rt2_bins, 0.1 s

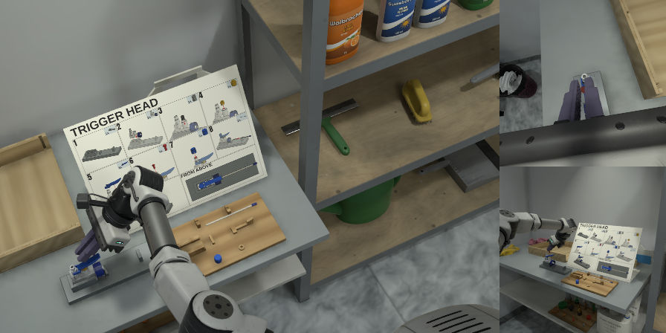R 688 577 129, -23 70 -68, 95 31 0, 8. Base. Camera -91 262 1422, 59 -4 -80, -12 -99 -4

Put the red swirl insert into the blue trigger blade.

0 128 129 128 128 128 128 242 128 128 128
